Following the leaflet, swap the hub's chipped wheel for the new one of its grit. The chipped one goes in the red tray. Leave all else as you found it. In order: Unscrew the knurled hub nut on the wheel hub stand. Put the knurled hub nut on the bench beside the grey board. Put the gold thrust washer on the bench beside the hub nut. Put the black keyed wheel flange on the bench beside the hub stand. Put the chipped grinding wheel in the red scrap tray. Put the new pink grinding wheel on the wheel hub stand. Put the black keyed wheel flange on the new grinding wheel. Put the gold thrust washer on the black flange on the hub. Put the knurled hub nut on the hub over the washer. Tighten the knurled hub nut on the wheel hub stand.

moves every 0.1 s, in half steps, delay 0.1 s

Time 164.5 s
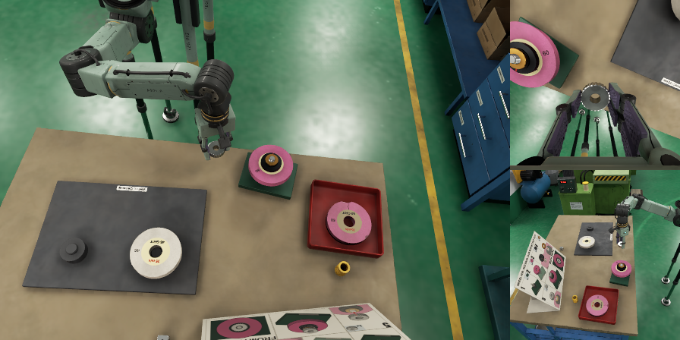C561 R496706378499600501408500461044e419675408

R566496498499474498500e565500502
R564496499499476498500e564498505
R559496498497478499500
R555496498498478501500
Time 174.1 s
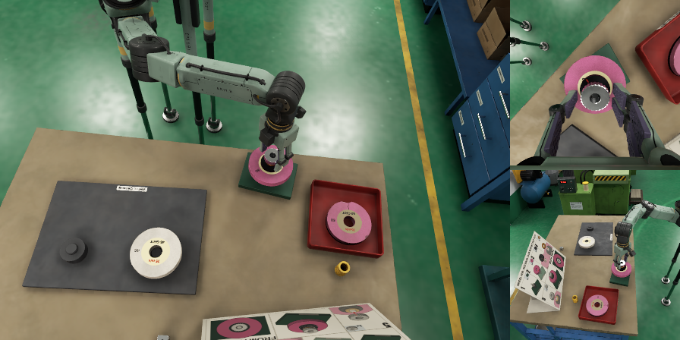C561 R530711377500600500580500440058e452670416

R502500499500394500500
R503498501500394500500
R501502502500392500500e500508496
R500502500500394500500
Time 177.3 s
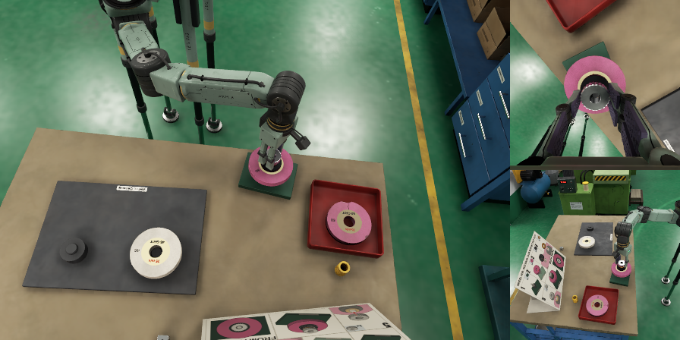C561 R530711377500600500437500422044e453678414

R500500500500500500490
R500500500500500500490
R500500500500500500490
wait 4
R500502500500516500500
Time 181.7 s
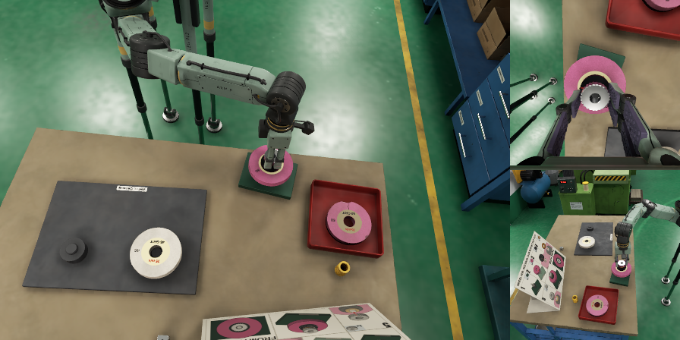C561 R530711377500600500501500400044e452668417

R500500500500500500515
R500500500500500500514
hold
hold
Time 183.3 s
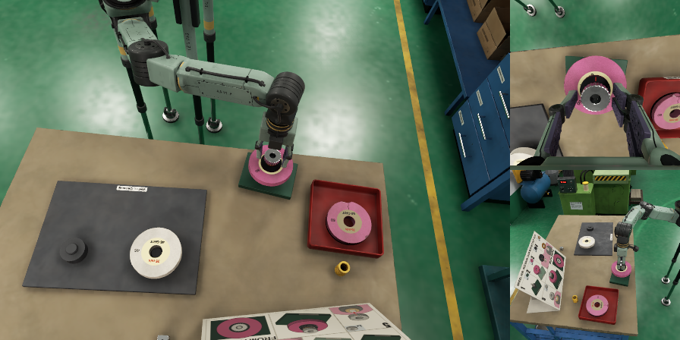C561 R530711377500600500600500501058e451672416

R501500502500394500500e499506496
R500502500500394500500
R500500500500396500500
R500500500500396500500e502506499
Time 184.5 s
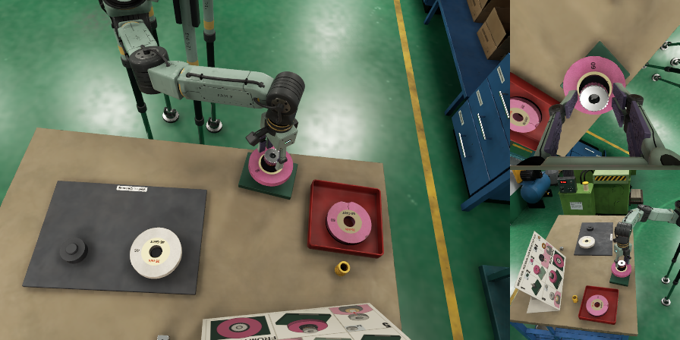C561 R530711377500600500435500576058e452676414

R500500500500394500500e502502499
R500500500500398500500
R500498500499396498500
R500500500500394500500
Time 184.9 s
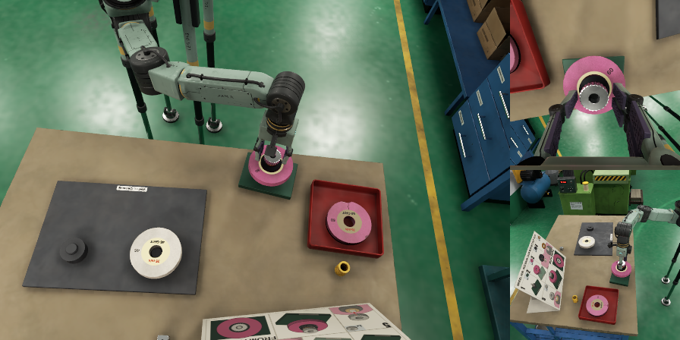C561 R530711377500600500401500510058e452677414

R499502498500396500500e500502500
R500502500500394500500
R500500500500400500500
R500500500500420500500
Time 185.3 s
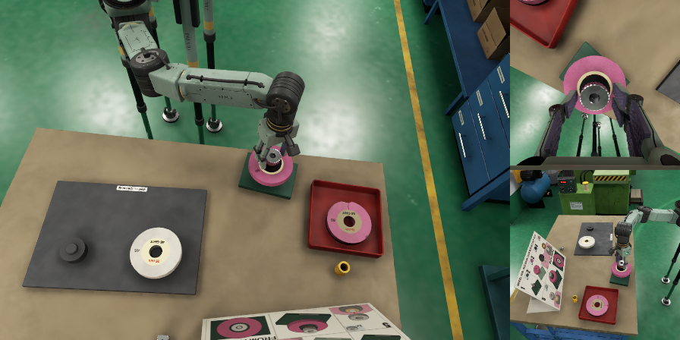C561 R530711377500600500421500439058e453679413

R500500500500450500500
R500500500500476500500
R500500500500492500500e498494501
hold
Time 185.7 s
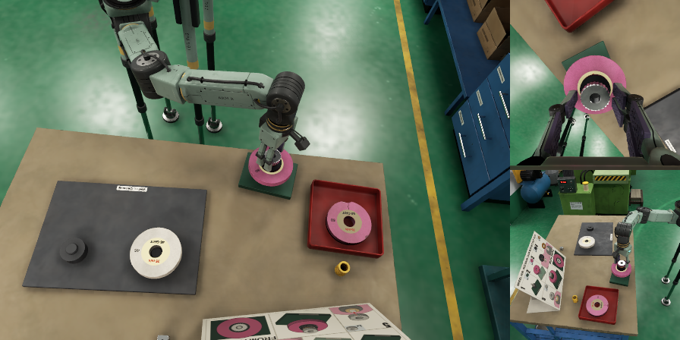C561 R530712377500600500437500422058e453679413

R499498498500500500460
R500500500500500500460
R500500500500500500460
R500500500500502500460
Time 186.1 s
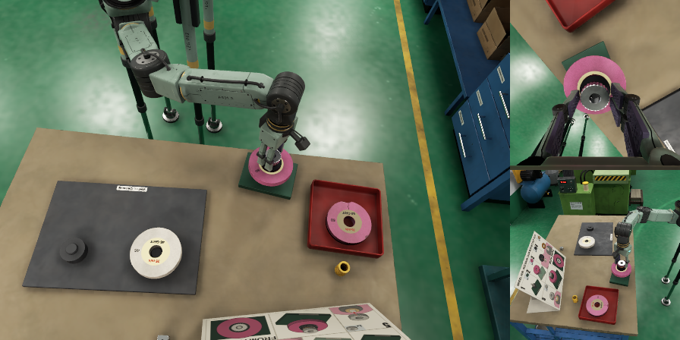C561 R530711377500600500437500422045e453678413

R500500500500502500460
R500500500500500500490
R500500500500500500490
R500500500500500500490
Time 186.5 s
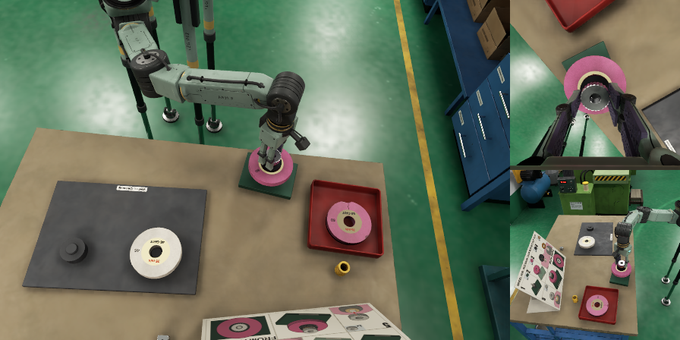C561 R530711377500600500437500422044e453678413

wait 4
R500500500500516500500
R500502500500534500500
R500502500500562500500
R499502498500584500500e496494501
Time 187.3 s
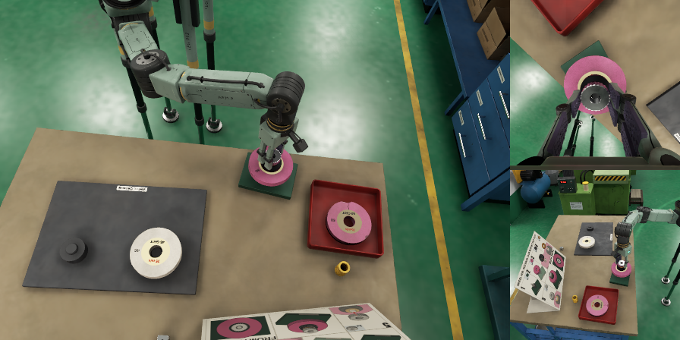C561 R530711377500600500420500440044e453679413

R499502498500594500500
R499500498500598500500
R499500498500598500500e496496501
R497500499500600500500
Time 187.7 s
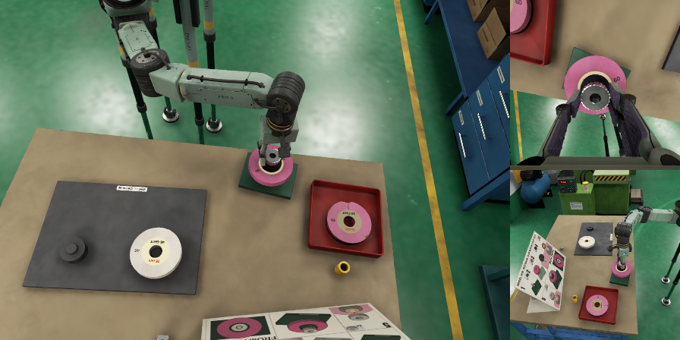C561 R531711377500600500400500504044e452678413

R497500499500600500500
R498500501500596500500e496492501
R497500499500596500500
R497500499500596500500
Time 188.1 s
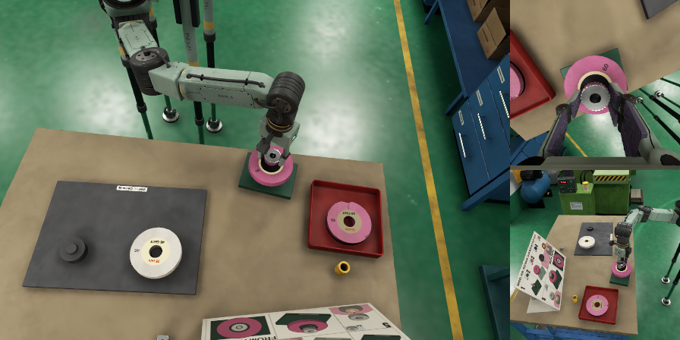C561 R531712377500600500427500569044e452676414

R497500499500598500500e496492501
R498500501501598502500
R496500501501598502500
R496500501500598500500e496494500
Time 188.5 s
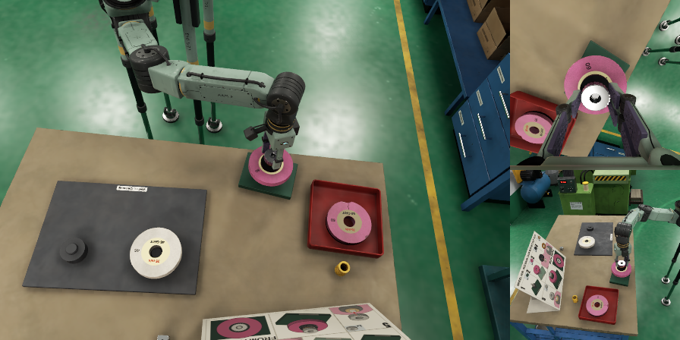C561 R531712377500600500489500599044e452675414

R496498501500598500500
R497498503501598502500e500490504
R497498503501598502500
R497498503501598502500
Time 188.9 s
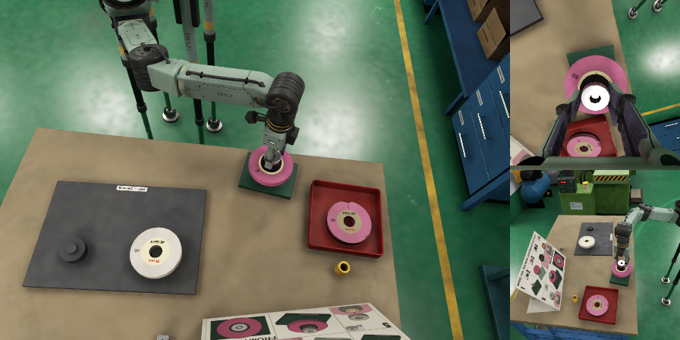C561 R531712376500600499557500582044e452674415

R497498503503598501500e500492504
R497498503502598499500
R499498503500596500500
R499498503502598499500e500490504
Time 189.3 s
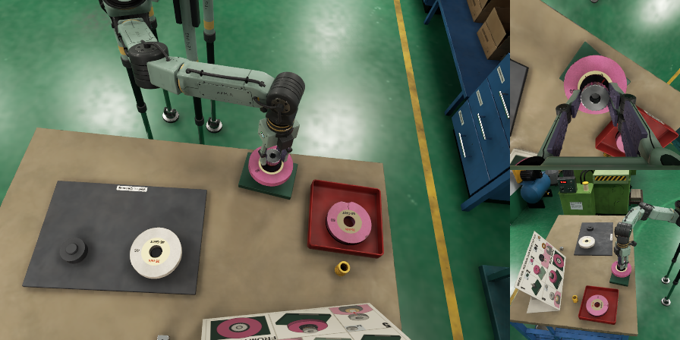C561 R530712376500600499597500525044e451673415

R500498504502598499500
R499500503500598500500
R499500503500596500500e499490503
R499498503500596500500
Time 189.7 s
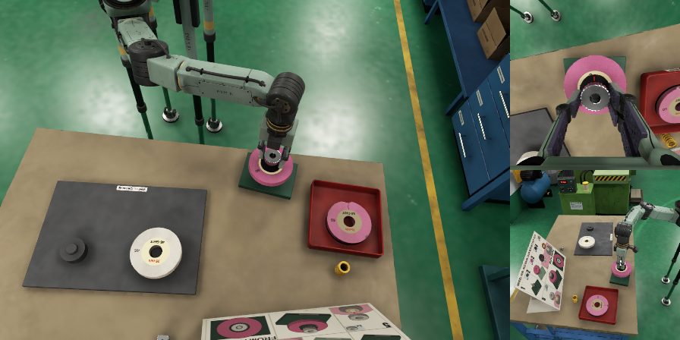C561 R530712376500600500590500457044e451671416

R499498503500598500500
R499498503500596500500e498490505
R501498502500596500500
R501498502500596500500
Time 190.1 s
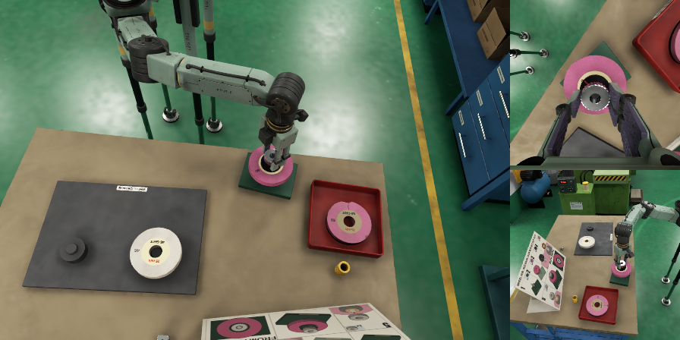C561 R530712377500600500540500408044e451669417

R500500500500574500500e500490506
R500500500500548500500
R500500500500524500500
hold
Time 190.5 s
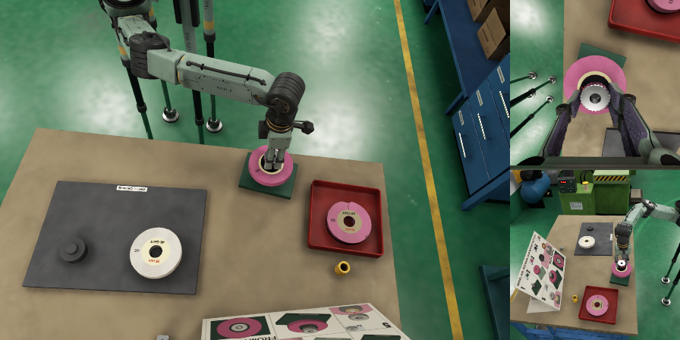C561 R530712377500600500502500400044e451668417

hold
R500500500500500500515
R500500500500500500514
hold
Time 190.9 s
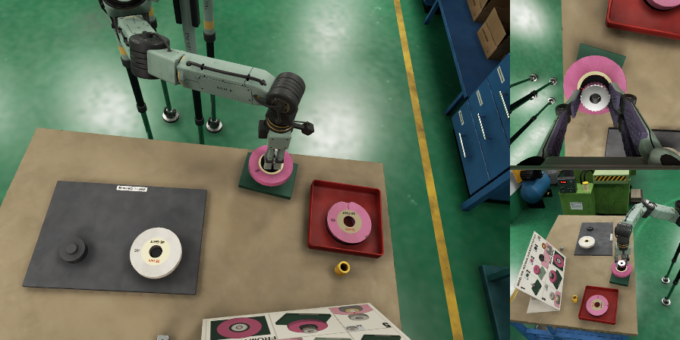C561 R530712377500600500502500400051e451668417

hold
R500500500500498500500
R500500500500484500500
R500500500500466500500
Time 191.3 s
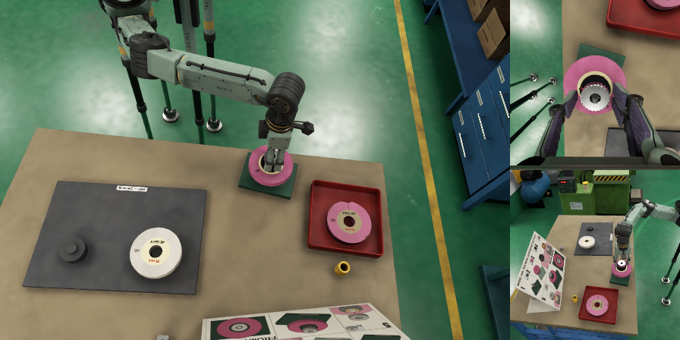C561 R530712377500600500506500400058e451668417

R500500500500436500500
R500500500500410500500e499506496
R500500500500400500500
R500500500500396500500
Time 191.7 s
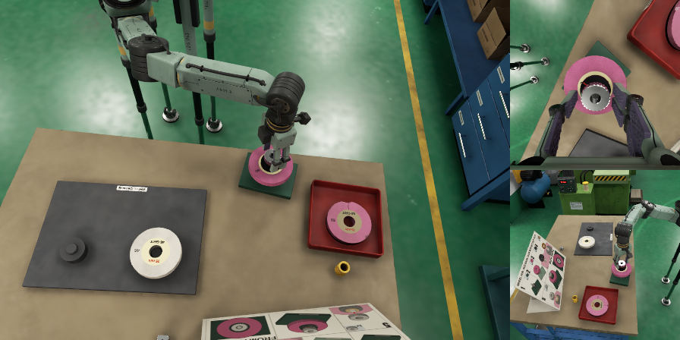C561 R530712377500600500560500420058e451670416

R500502500500396500500e501508497
R500500500500396500500
R501498502500396500500
R501500502500396500500e500508496
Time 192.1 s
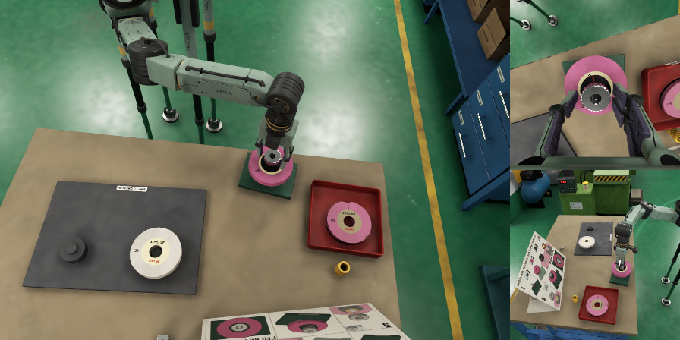C561 R530711377500600500598500482058e451672416

R500502500500394500500
R499500498500394500500e501506497
R499500498500396500500
R500500500500396500500
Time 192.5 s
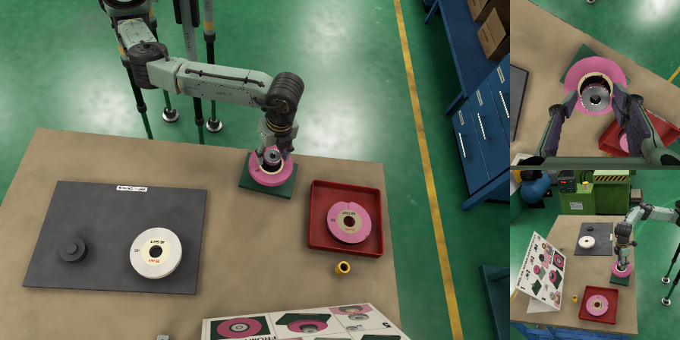C561 R530712377500600500584500555058e451673415

R501500502500396500500e504504499
R500500500498396501500
R500498500498396501500
R500502500500396500500e501506497
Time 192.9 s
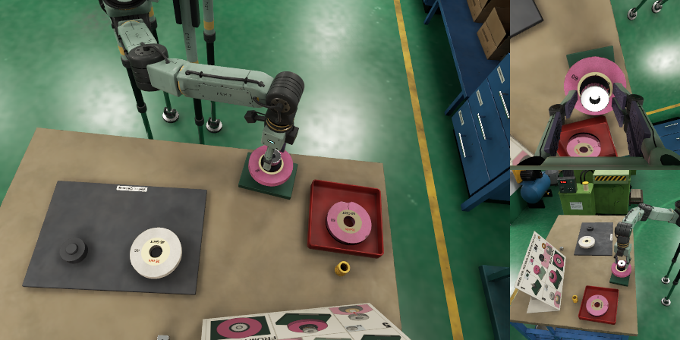C561 R530712377500600500523500597058e452675414

R500502500500396500500
R500500500500394500500
R502500499500394500500e504504499
R502500499500398500500
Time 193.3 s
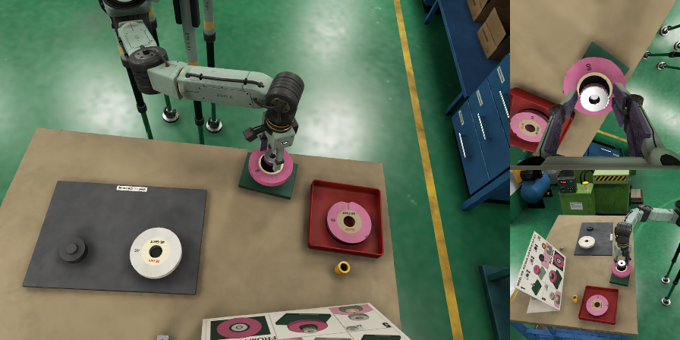C561 R530712377500600500450500587058e452676414

R500498500500396500500
R500500500500396500500e502504499
R499500498500394500500
R500500500500398500500
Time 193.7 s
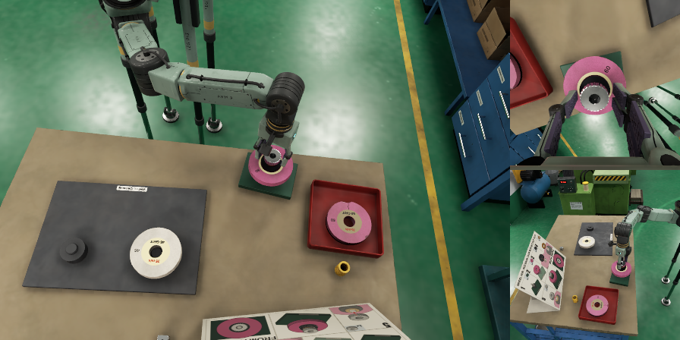C561 R530712377500600500404500529058e452677414

R500500500500394500500e500502500
R500500500500394500500
R500500500500394500500
R501502502500400500500
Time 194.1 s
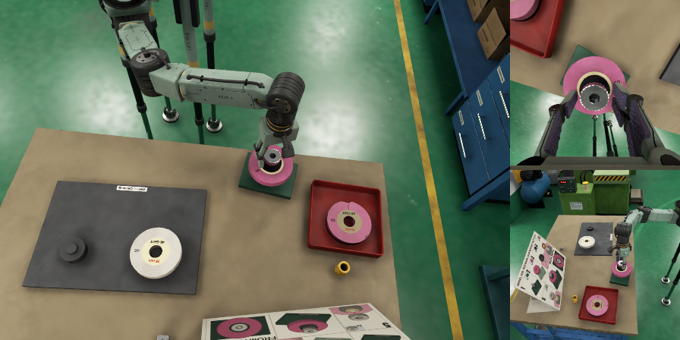C561 R530712377500600500411500454058e453678413

R500500500500424500500e500500500
R499498498500450500500
R499498498500476500500
R500500500500492500500
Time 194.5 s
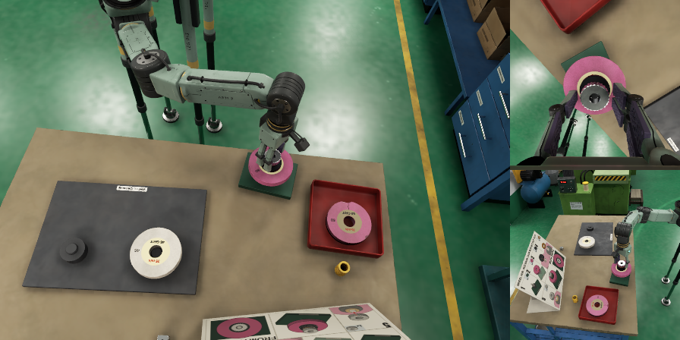C561 R530712377500600500436500423058e453679413

hold
R500500500500500500460
R500500500500500500460
R500500500500500500460
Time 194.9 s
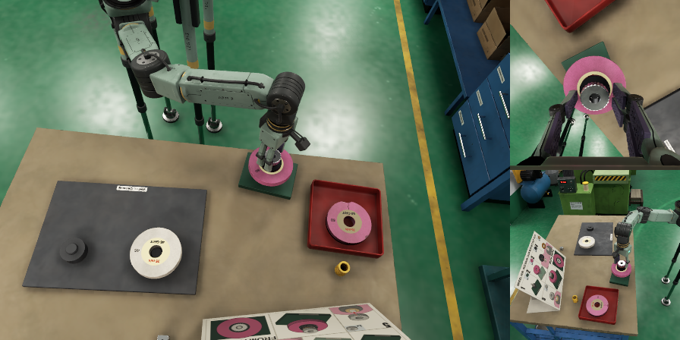C561 R530712377500600500437500422053e453679413

R500500500500502500460
R500500500500502500460
R500500500500500500490
R500500500500500500490
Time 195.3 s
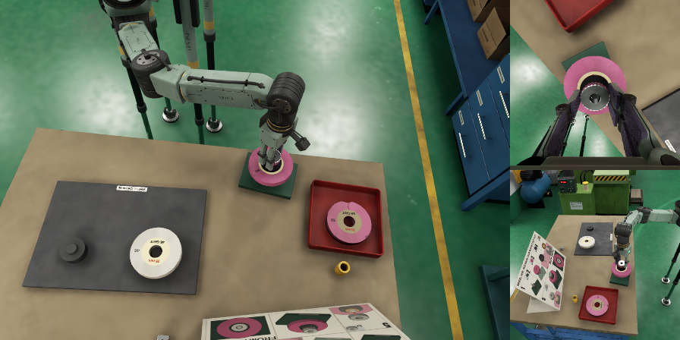C561 R530712377500600500437500423045e453679413

R500500500500500500490
hold
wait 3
R500500500500516500500
R500502500500534500500
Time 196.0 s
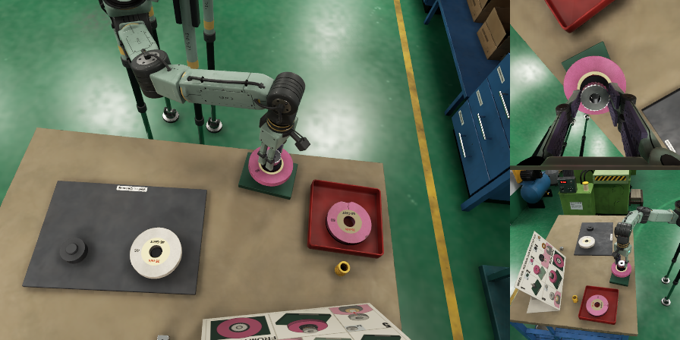C561 R530712377500600500434500425044e453679413

R500502500500562500500e496494501
R500502500500584500500
R500502500500596500500
R498502501500596500500
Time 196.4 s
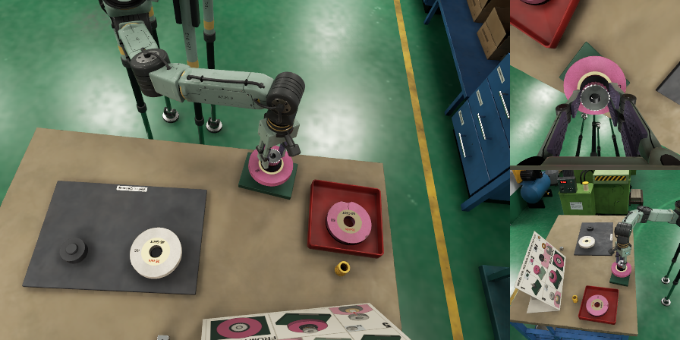C561 R530712377500600500405500470044e453678413

R498500501500598500500e496496500
R497500499500598500500
R497500499500600500500e496490501
R497500499500598500500
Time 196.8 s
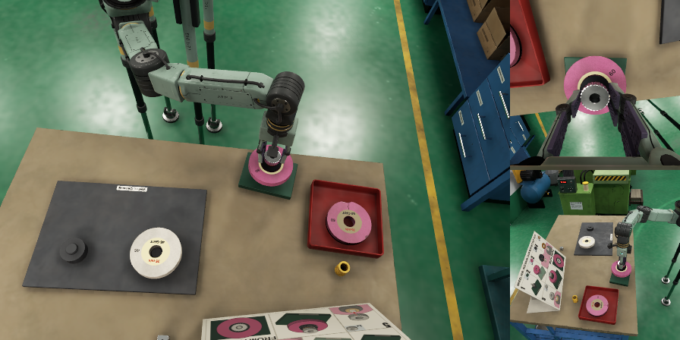C561 R530712377500600500408500540044e452677413

R497502499500596500500
R497500499501600502500e501494504
R497500499501598502500
R498500501501598502500
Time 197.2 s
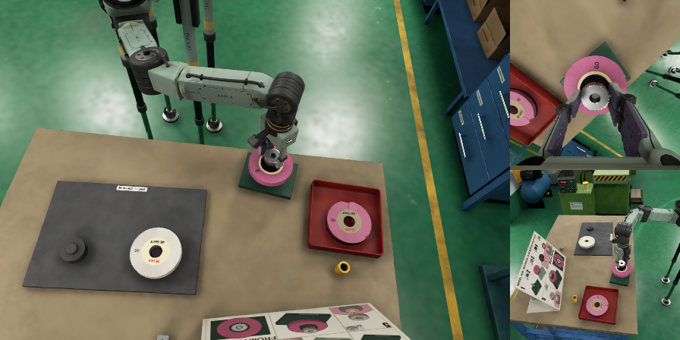C561 R531712377500600500456500590044e452676414

R498500501501596502500e500492504
R498500501501596502500
R496500501501598502500
R496500501500598500500e496492501
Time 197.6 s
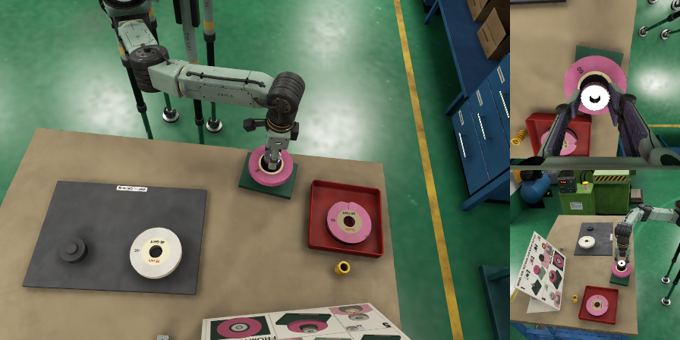C561 R531712377500600500525500597044e452675414

R496500501500598500500
R498500501500596500500
R498500501503596501500e500490504
R498500501502598499500
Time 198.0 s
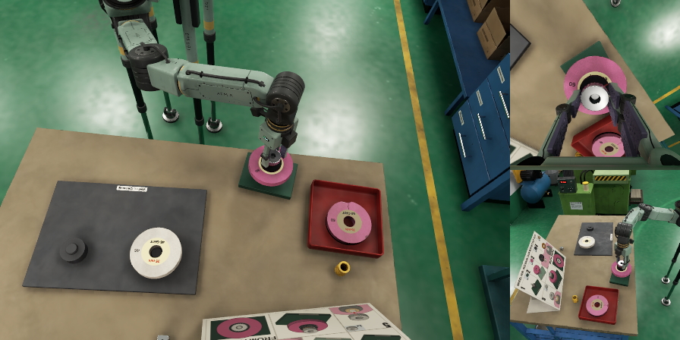C561 R530712377500600500582500557044e452673415

R498500501500596500500
R498500501500598500500e499492503
R498500501500600500500
R498500501500598500500
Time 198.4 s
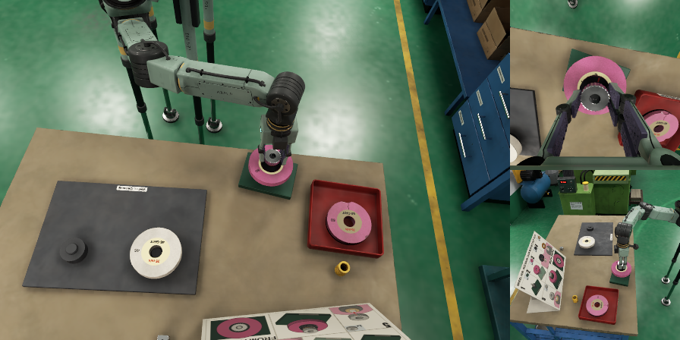C561 R530712377500600500599500490044e451672415

R498500501500596500500e500490504
R499500503500598500500
R498500501500598500500
R498500501500596500500e497490503
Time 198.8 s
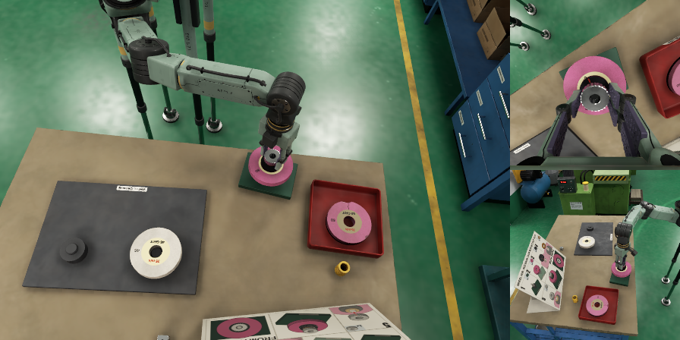C561 R530712377500600500570500428044e452671416

R498500501500598500500
R498500501500594500500e498488505
R498500501500574500500
R498500501500550500500
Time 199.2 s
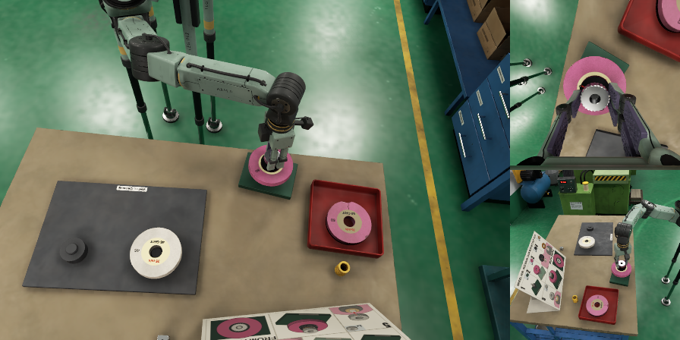C561 R531712377500600500513500401044e452669417

R498500501500526500500
hold
hold
R498500501500500500515
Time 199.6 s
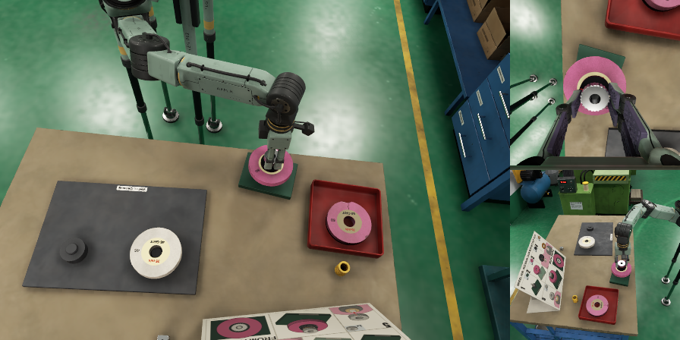C561 R531712377500600500501500400044e452668417

R498500501500500500514
hold
R500500500
hold
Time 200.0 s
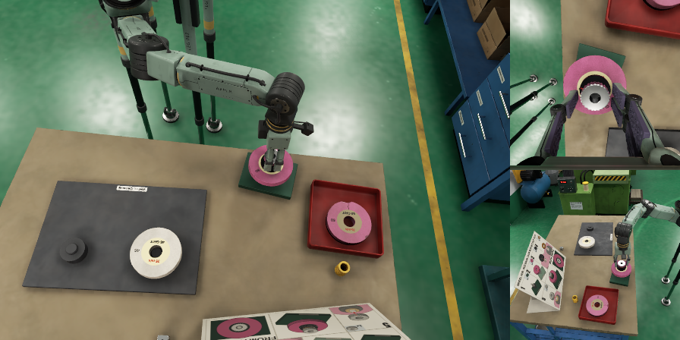C561 R530712377500600500501500400058e451668417

hold
R500500500500496500500
R500500500500484500500
R500500500500466500500
R500500500500436500500e500502500
